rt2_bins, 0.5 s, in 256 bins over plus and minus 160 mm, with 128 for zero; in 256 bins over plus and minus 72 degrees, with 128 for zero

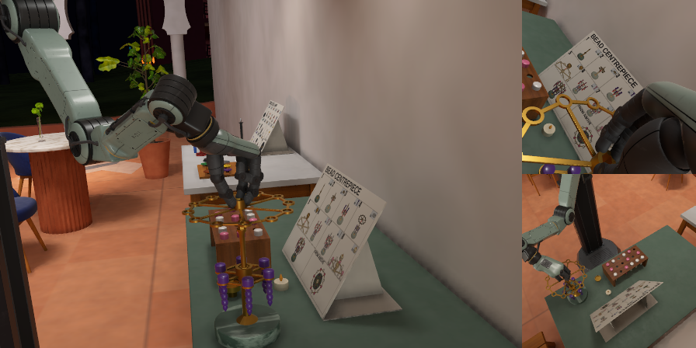R 525 -429 307, 8 7 -99, 86 50 11, 11, tips 20 42 148, 30 71 149, 8 73 150, -13 52 67. Camera 400 -1418 594, 17 96 -23, 98 -19 -5

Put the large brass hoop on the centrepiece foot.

0 129 123 115 128 128 127 255 128 128 128 128 128 128 128 128 128 128 128 128
